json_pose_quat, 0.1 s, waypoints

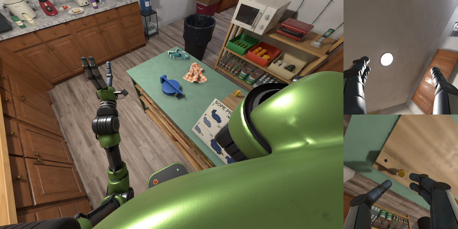R 164 -920 130, 3 5 -100, 57 82 6, 36, tips 0 -27 145, 12 26 146, -12 26 147. L 556 47 535, 61 -23 76, 72 -26 -65, 126, tips 0 75 145, 12 -74 147, -12 -74 147. Base. Camera 92 -32 818, 45 -21 -87, -43 -90 0
{"right": {"position": [0.164, -0.920, 0.130], "rotation": [0.009, 0.299, 0.954, 0.027], "gripper": 0.036, "thumb": [0.000, -0.027, 0.145], "index": [0.012, 0.026, 0.146], "middle": [-0.012, 0.026, 0.147]}, "left": {"position": [0.556, 0.047, 0.535], "rotation": [0.539, -0.195, 0.284, -0.769], "gripper": 0.126, "thumb": [0.000, 0.075, 0.145], "index": [0.012, -0.074, 0.147], "middle": [-0.012, -0.074, 0.147]}, "base": [0.000, 0.000, 0.000]}

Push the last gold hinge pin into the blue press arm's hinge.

{"right": {"position": [0.164, -0.920, 0.114], "gripper": 0.030, "thumb": [0.000, -0.025, 0.145], "index": [0.012, 0.024, 0.146], "middle": [-0.012, 0.024, 0.146]}, "left": {"position": [0.556, 0.048, 0.535]}}
